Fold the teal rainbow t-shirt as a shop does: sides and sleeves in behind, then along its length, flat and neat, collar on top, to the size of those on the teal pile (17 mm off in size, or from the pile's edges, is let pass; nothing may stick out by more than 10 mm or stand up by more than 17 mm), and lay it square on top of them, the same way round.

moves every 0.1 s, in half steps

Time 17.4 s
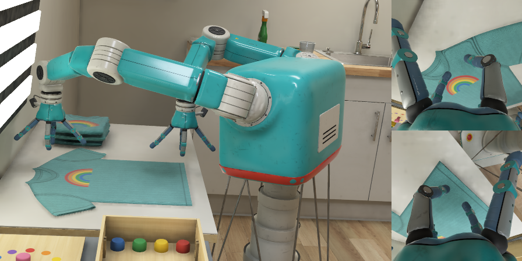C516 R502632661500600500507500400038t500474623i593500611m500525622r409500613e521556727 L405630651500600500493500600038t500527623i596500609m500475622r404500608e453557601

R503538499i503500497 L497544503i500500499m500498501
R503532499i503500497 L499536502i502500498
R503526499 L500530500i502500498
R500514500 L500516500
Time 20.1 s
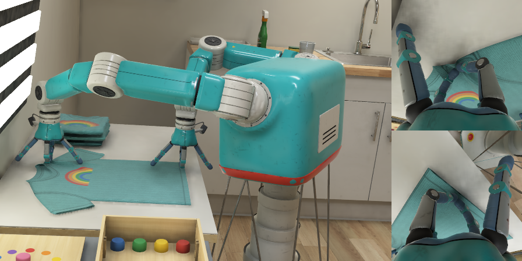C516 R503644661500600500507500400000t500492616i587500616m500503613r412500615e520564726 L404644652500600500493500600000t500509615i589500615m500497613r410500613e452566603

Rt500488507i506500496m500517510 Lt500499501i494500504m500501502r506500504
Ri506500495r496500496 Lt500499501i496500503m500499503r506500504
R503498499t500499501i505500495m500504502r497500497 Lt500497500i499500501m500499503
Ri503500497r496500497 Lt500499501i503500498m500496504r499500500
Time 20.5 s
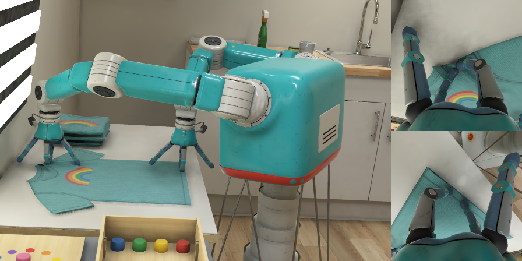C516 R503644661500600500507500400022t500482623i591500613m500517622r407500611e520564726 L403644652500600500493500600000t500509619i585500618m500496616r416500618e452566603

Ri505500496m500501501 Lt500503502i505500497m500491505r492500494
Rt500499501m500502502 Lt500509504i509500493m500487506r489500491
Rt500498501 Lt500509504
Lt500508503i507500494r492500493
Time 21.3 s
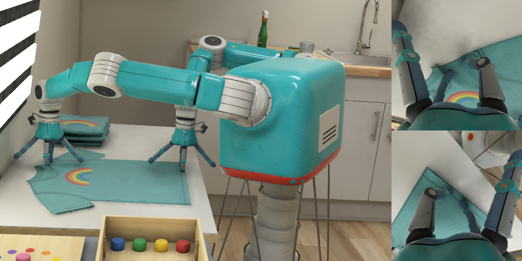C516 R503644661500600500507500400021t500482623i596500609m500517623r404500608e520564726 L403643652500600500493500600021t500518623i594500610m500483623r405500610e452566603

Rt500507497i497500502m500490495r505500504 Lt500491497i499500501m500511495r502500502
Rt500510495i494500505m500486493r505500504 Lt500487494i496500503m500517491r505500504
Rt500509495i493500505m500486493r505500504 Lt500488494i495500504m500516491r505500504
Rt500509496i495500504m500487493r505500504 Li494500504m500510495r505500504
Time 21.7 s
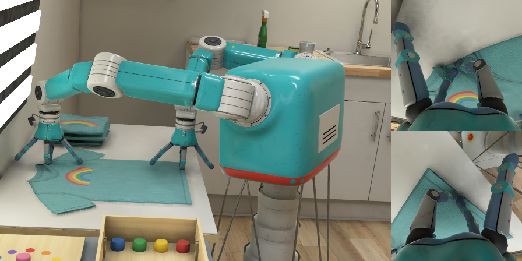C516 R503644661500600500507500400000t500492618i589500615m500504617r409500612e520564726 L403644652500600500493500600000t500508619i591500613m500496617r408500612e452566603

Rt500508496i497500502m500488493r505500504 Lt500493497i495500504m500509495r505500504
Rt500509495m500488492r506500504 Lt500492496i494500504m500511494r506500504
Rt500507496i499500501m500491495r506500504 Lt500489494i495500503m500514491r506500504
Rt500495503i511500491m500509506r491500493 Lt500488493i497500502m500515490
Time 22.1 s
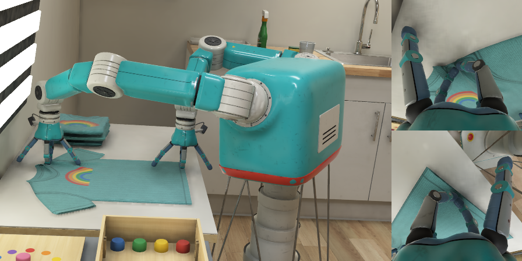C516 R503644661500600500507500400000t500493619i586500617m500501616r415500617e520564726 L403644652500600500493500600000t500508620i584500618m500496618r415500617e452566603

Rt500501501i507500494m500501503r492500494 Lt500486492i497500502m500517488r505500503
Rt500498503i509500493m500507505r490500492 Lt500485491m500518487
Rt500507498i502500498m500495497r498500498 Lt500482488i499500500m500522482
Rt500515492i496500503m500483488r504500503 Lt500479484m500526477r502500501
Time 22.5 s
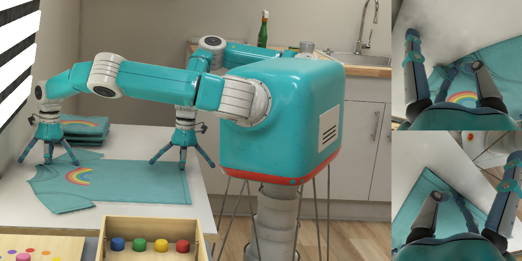C516 R503644661500600500507500400001t500492621i594500610m500506620r406500610e520564726 L403644652500600500493500600000t500507620i582500620m500496618r419500619e452566603

Rt500521485m500474477 Lt500479483i499500500m500528475r502500501
Rt500522482i495500504m500472473r505500504 Lt500478482i497500501m500528474r502500501
Ri494500504m500471473r506500504 Li496500502m500528473r502500501
Rt500498503i507500495m500505505r493500495 Li496500502m500530472
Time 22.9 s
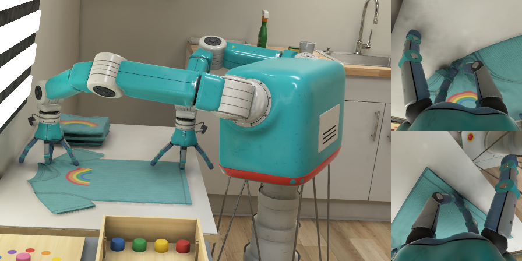C516 R503644661500600500507500400000t500496620i589500614m500502618r411500614e520564726 L403644652500600500493500600000t500507620i579500620m500495619r420500620e452566603

Rt500499503m500504505 Lt500478482i496500502r502500501
Rt500501502m500502504
Rt500504501m500498502
Rt500505500m500495502
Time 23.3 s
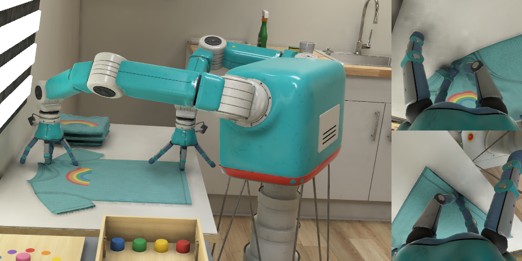C516 R503644661500600500507500400000t500495624i595500610m500505623r405500609e520564726 L403644652500600500493500600000t500507620i575500622m500496619r421500621e452566603

Rt500506500m500494502
Rt500507497m500489498
Rt500520487i499500501m500474483r501500501
Rt500531475i497500503m500459465r504500503
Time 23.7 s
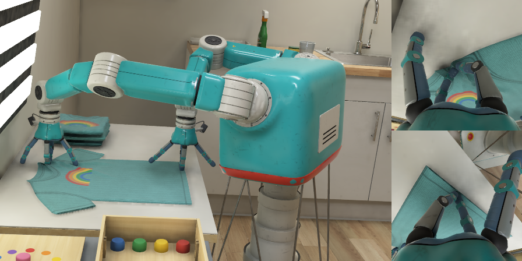C516 R503643661500600500507500400000t500495626i594500610m500502626r405500610e520563726 L403644652500600500493500600000t500507620i575500622m500496619r422500621e452566603

Rt500535469i494500505m500455454r506500505
Ri493500505m500455455r506500504
Rt500533471i494500505m500454454r505500504
Ri495500503r506500504
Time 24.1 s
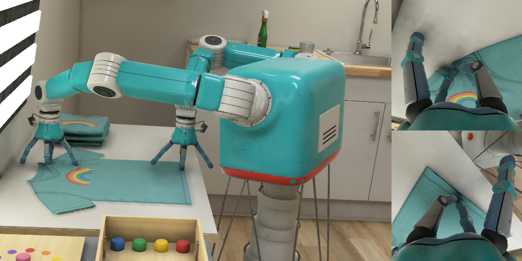C516 R503643661500600500507500400000t500497624i587500616m500503626r412500615e520563726 L403644652500600500493500600000t500507620i575500622m500496619r422500621e452566603

Ri495500503r506500504
Ri495500503r504500503
Ri495500503r504500502
R502504501i495500503r502500501
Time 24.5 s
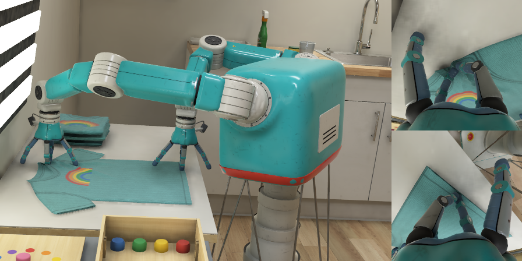C516 R503643661500600500507500400000t500497625i581500619m500502626r418500619e520563726 L403644652500600500493500600000t500507620i575500622m500496619r422500621e452566603

R502498501 L501494498
R502492501r502500501 L501492498
R501484498r503500501 L500490500
R501480498t500531473m500454454 L502490501r501500500
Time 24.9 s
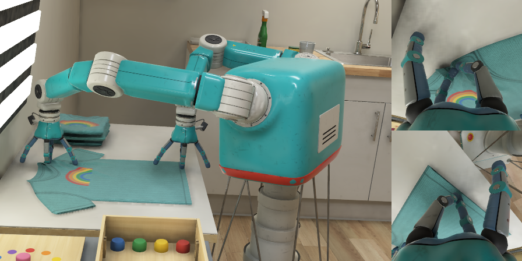C516 R503641661500600500507500400000t500497624i579500621m500503627r421500620e520563726 L403642652500600500493500600000t500507620i575500622m500496619r422500621e452565603

R500484500t500519484i504500497m500467472r497500498 L503488499
R499492502t500496495i509500494m500490489r488500493 L501488498r501500500
R497496503t500471500i515500490m500518496r486500491 L501488498r502500501
R497496503t500474500i513500491m500531500r489500492 L502490501
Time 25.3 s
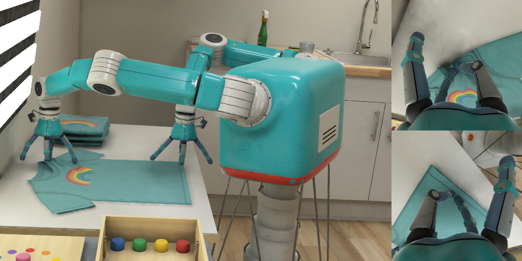C516 R502640662500600500507500400013t500480623i590500614m500506622r409500613e520562727 L403641652500600500493500600000t500507620i575500622m500496619r424500622e452564603

R497496503t500478500i509500493m500533501 L502490501
R497498503t500491499r495500495 L503490499
R499498504i503500497m500510499 L501490498e501492504
R499498504r498500498 L500492500
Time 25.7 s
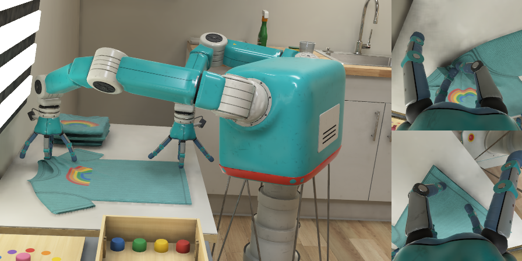C516 R501640663500600500507500400054t500466623i594500610m500533623r407500612e521561728 L403639651500600500493500600000t500507620i575500622m500496619r425500622e452563603

Rr498500498 L502494501
hold
Rr495500496
hold
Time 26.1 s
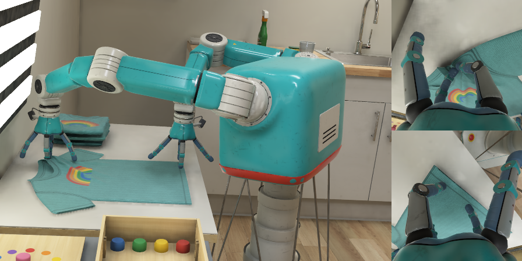C516 R501640663500600500507500400055t500466623i594500610m500534623r407500612e521561728 L403639651500600500493500600000t500507620i575500622m500496619r425500622e452562603

L502496501
hold
R501500498
R501504498
R501506498
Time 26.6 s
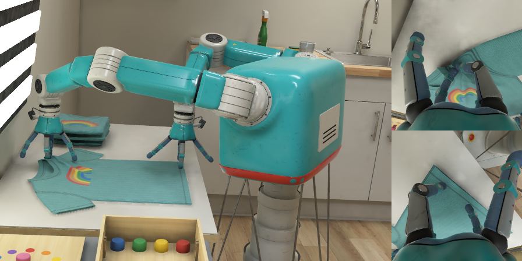C516 R501641663500600500507500400055t500466623i594500610m500534623r404500609e521562728 L403639652500600500493500600000t500507620i575500622m500496619r425500622e452562603

R500508500
R500508500
R501508498
R501508498
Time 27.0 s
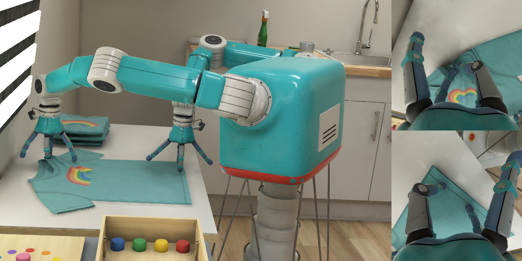C516 R501643663500600500507500400055t500466623i594500610m500534623r404500609e520563727 L403639652500600500493500600000t500507620i575500622m500496619r425500622e452562603

R500506500
R500502500
hold
Rt500502500i502500498m500498500
Rt500507499i501500499m500490498r501500500
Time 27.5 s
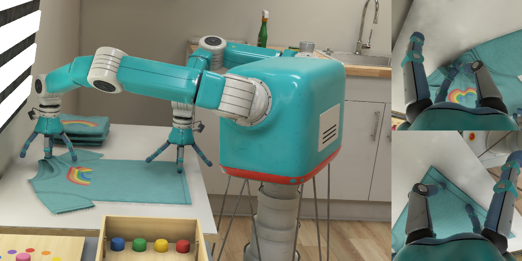C516 R501644662500600500507500400054t500466623i594500610m500534623r404500609e520564727 L403639652500600500493500600000t500507620i575500622m500496619r425500622e452562603

Rt500514495i499500501m500479493r503500502
Rt500519493i496500503m500473489r505500504
Rt500513496i495500504m500483494r505500504
Rt500491505i504500496m500513506r497500497
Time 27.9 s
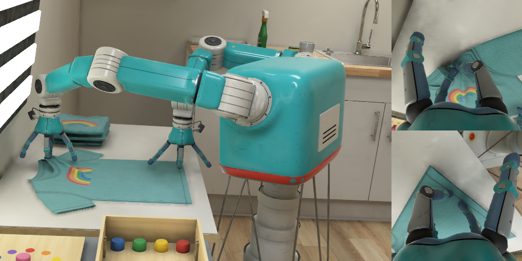C516 R501644662500600500507500400016t500483618i591500613m500512616r411500614e520564727 L403639652500600500493500600000t500507620i575500622m500496619r425500622e452562603

Rt500486506
Rr493500495
hold
Rm500504501r496500497
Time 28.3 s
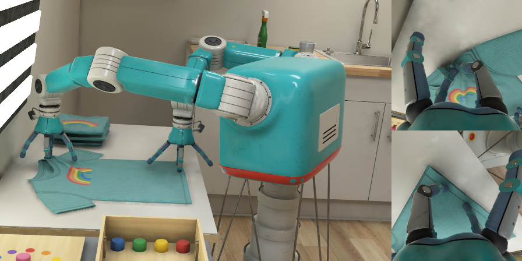C516 R501644662500600500507500400041t500472623i595500609m500526623r408500613e520564727 L403639652500600500493500600000t500507620i575500622m500496619r425500622e452562603

Rr496500496
Rt500502500m500500501
R500500500t500506499i499500501m500495499r499500499
R500502500t500510497i498500502m500488496r501500500
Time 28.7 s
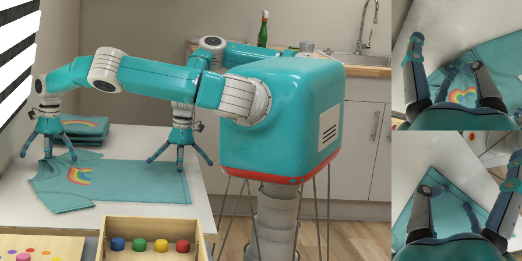C516 R501644662500600500507500400040t500473623i596500608m500526623r407500611e520564727 L403639652500600500493500600000t500507620i575500622m500496619r425500622e452562603

R500504500t500512496i495500504m500484494r503500502
R503504499t500506498i495500504m500491497r505500504
R503502499t500501500i495500504m500499500r504500503
Rt500498502i495500504m500503502r501500501
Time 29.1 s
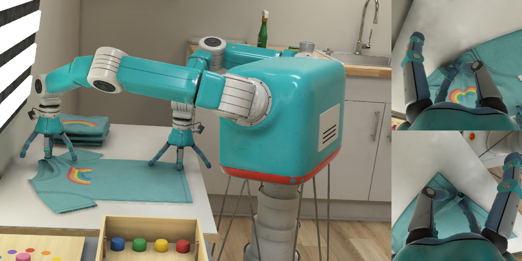C516 R501645662500600500507500400018t500483620i592500612m500514619r412500616e520565727 L403639652500600500493500600000t500507620i575500622m500496619r425500622e452562603

Ri495500503m500504502r499500499
Rt500497502i498500501m500504502r497500497
Rt500497503i508500494m500504504r490500492
Rt500500501i509500494m500498500r490500492
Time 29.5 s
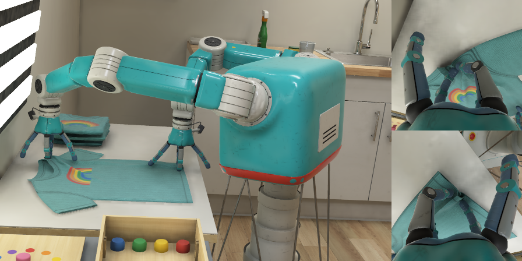C516 R501645662500600500507500400020t500483621i592500612m500516621r410500614e520565727 L403639652500600500493500600000t500507620i575500622m500496619r425500622e452562603

Rt500508497i502500499m500488495r494500495
Rt500513494i495500504m500482491r502500501
Rt500508497i493500505m500489495r506500504
Rt500501501i495500504m500498501r505500504
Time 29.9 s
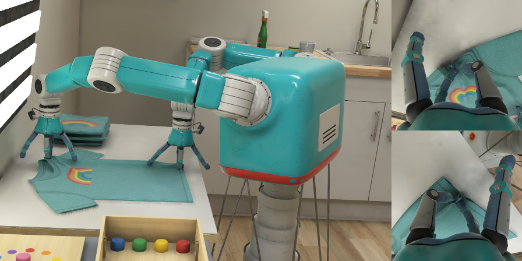C516 R501645663500600500507500400002t500490619i587500616m500506617r410500614e520565727 L403639652500600500493500600000t500507620i575500622m500496619r425500622e452562603

Rt500502500m500498500r506500504
Rt500502500i499500500m500498500r506500504
Rt500501501i499500500m500500501r506500504
Rt500500501m500502502r506500503
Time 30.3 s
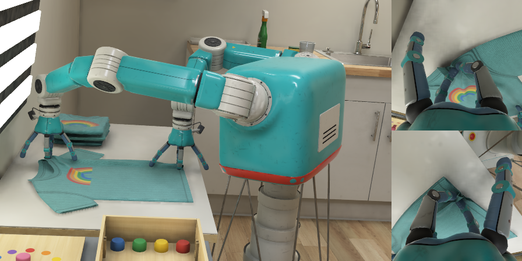C516 R501645662500600500507500400003t500491620i584500618m500507619r416500618e520565727 L403639652500600500493500600000t500507620i575500622m500496619r425500622e452562603

Rt500499502i497500501m500503503
Rt500498502r501500500
Rt500497502i501500499m500503502r496500498
Ri505500497r494500497
Ri507500496m500503502r493500496
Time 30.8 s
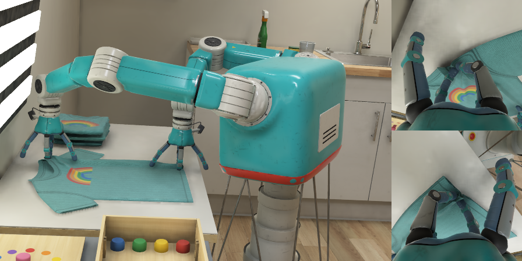C516 R501645662500600500507500400005t500491621i584500617m500509620r416500617e520565727 L403639652500600500493500600000t500507620i575500622m500496619r425500622e452562603

Rt500497502i506500496m500503502r494500496
Ri505500497r495500496
Ri504500497m500503502r496500497
Ri503500498r497500498
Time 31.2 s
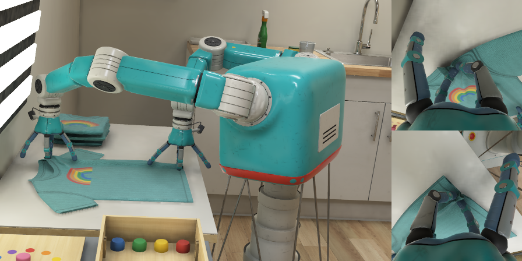C516 R501645662500600500507500400006t500490621i591500613m500509621r409500613e520565727 L403639652500600500493500600000t500507620i575500622m500496619r425500622e452562603

Rt500503499m500495498
R500500500t500512493i498500501m500482488r502500501
Rt500521485i497500502m500471476r503500502
Rt500523482i495500504m500469471r505500504
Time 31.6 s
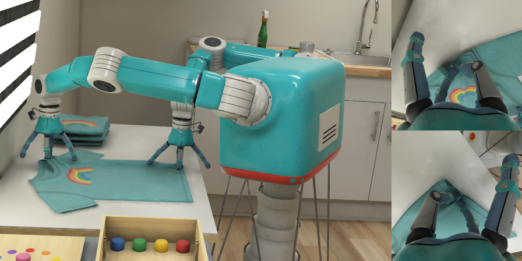C516 R500645662500600500507500400000t500493620i590500614m500506619r410500614e520565727 L403639652500600500493500600000t500507620i575500622m500496619r425500622e452562603

Ri494500504r506500504
hold
Ri495500503r505500503
Ri494500503r506500503
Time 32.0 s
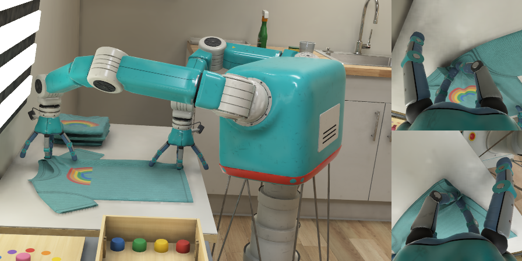C516 R500645662500600500507500400000t500493620i584500618m500506619r416500618e520565727 L403639652500600500493500600000t500507620i575500622m500496619r425500622e452562603

R502496501i494500503r506500503 L503494499
R503486499i495500503r506500503 L503488499
R503476497i495500502r505500503 L501482498
R503470497r504500502 L503478499
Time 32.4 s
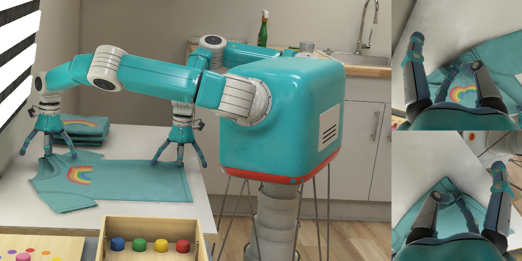C516 R501642662500600500507500400000t500493620i577500621m500506619r423500621e520563727 L403637651500600500493500600000t500507620i575500622m500496619r425500622e452561602

R503466497 L503474499
R502462494 L503472499
R502460494 L503470497
R504460495 L503470497
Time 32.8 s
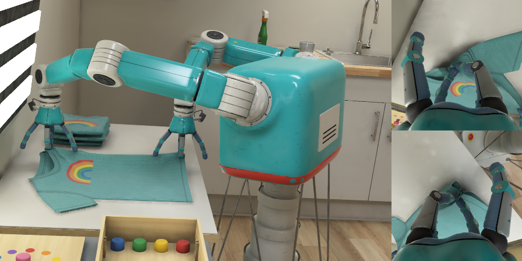C516 R501634661500600500507500400000t500493620i575500622m500506619r425500622e521559727 L404631651500600500493500600000t500507620i575500622m500496619r425500622e453558601

R503460497 L503470499
R503464497 L503472499
R502468494 L503474497
R501470496 L501478496
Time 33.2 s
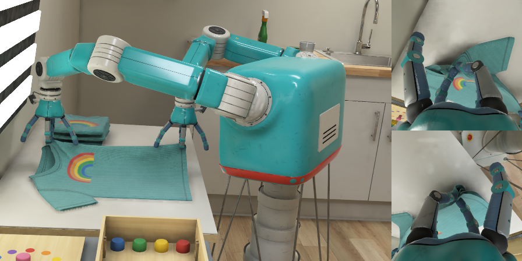C516 R501627661500600500507500400000t500493620i575500622m500506619r425500622e521555727 L404626651500600500493500600000t500507620i575500622m500496619r425500622e453555600

R503478499 L501482498
R503488499
hold
hold
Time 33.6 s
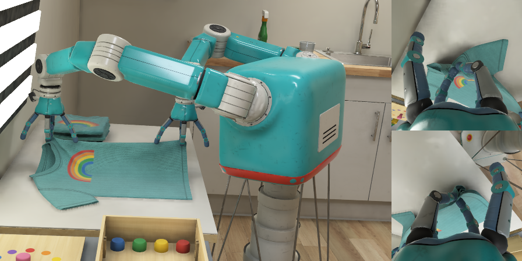C516 R501625660500600500507500400000t500493620i575500622m500506619r425500622e522554728 L404624651500600500493500600000t500507620i575500622m500496619r425500622e453554600

hold
hold
hold
hold
hold
Rm500470472
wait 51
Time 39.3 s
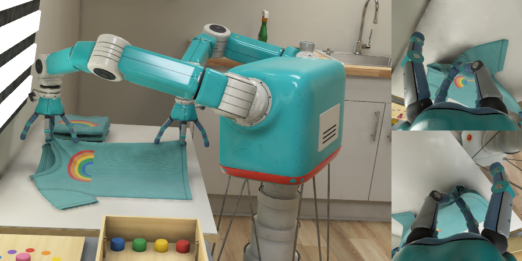C516 R501625660500600500507500400000t500493620i575500622m500506619r425500622e522554727 L404625651500600500493500600000t500507620i575500622m500496619r425500622e453554600

R503488499500498500500e503488499 L501486498500496500500
R503478497500494500500 L502476494500494500500
R502472494 L502472492
R502470494500498500500 L500470492500498500500
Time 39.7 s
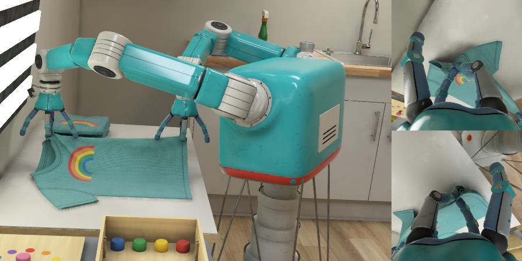C516 R501621660500600500510500400000t500493620i575500622m500506619r425500622e522551727 L404620650500600500490500600000t500507620i575500622m500496619r425500622e454552599

R503468497500498500500 L500466492
R504466495 L501464490500498500500
R502462494500498500500 L502464488500498500500
R501460496500498500500 L500460487500498500500
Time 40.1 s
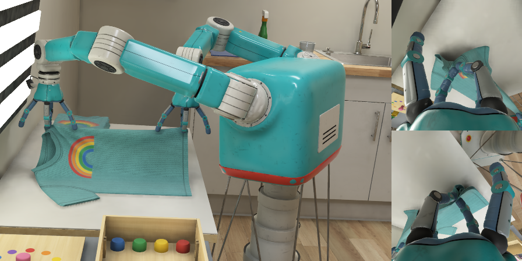C516 R501614659500600500511500401000t500493620i575500622m500506619r425500622e523548727 L404614648500600500489500599000t500507620i575500622m500496619r425500622e454549597

R503460497500496500500 L500458487500496500500
R503458499 L500458487
R501456498500496500500 L500456485500496500500
R501454498500496500500 L501452484500494500500
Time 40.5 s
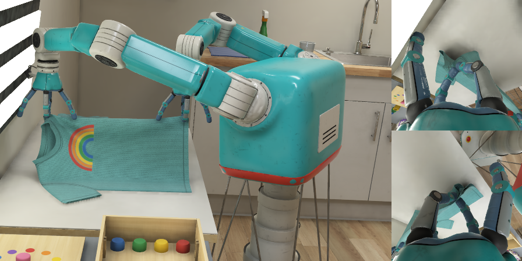C516 R501606659500600500514500401000t500493620i575500622m500506619r425500622e524544727 L404606645500600500487500599000t500507620i575500622m500496619r425500622e455545594

R501452498500496500500e508474496 L500450481e510472488
R501452498500494500500e509472497 L496446478502492501500
R498452499500494500500 L495444477502490501500
R497452501500494500500 L491444476504488499500
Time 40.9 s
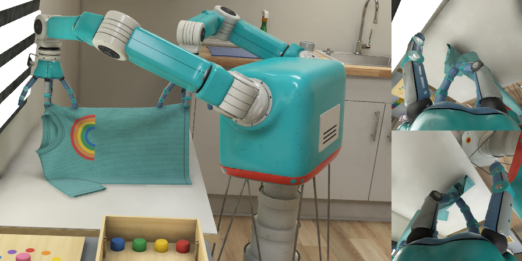C516 R501594659500600500518500402000t500493620i575500622m500506619r425500622e526539726 L405595641499600497486503599000t500507620i575500622m500496619r425500622e457539592

R496450501502492501500 L489440474507484498500
R496450501502492501500 L488434471509482499500
R495448503504492499500 L484430464511478499500
R492446506506490500500 L479430460513478500500
